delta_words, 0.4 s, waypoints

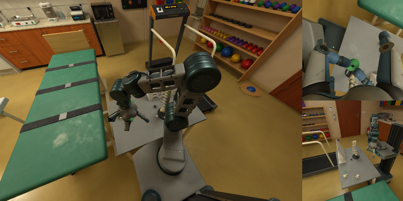R -125 551 284, -1 100 0, 2 0 100, 20, tips 0 -19 127, 103 0 153, 0 20 127, -102 0 154. Base. Head -22 52. Camera 855, 0 78 62, 100 0 0

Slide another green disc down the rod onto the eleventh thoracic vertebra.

R right 41 up 83 away 34 ccw 7 close 4t500501499i499500500m500498498r500500500 B500500500
